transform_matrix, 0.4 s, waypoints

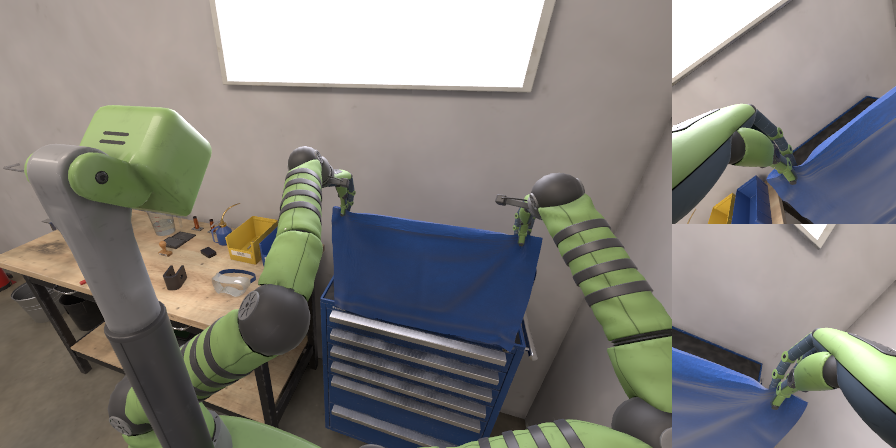R 624 -480 1355, 30 -5 -95, 94 -17 31, 0, tips 14 26 147, 26 40 142, 5 42 144. L 622 -10 1362, 30 -5 -95, -94 17 -31, 0, tips 14 -27 147, 22 -43 143, 5 -40 143. Camera -174 -262 1761, 83 29 -48, 33 -94 -1
right matrix: 0.175 0.937 0.303 0.624 0.985 -0.166 -0.054 -0.480 -0.001 0.308 -0.951 1.355; gripper: 0.000; thumb: 0.014 0.026 0.147; index: 0.026 0.040 0.142; middle: 0.005 0.042 0.144
left matrix: -0.176 -0.937 0.302 0.622 -0.984 0.169 -0.050 -0.010 -0.004 -0.306 -0.952 1.362; gripper: 0.000; thumb: 0.014 -0.027 0.147; index: 0.022 -0.043 0.143; middle: 0.005 -0.040 0.143

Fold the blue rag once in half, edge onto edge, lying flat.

right matrix: 0.176 0.909 0.378 0.704 0.984 -0.163 -0.066 -0.475 0.001 0.384 -0.923 1.324; thumb: 0.017 0.057 0.144; index: 0.019 0.028 0.136; middle: 0.005 0.031 0.138
left matrix: -0.175 -0.909 0.378 0.703 -0.985 0.163 -0.063 -0.004 -0.004 -0.384 -0.924 1.332; thumb: 0.017 -0.057 0.144; index: 0.018 -0.026 0.134; middle: 0.005 -0.031 0.138
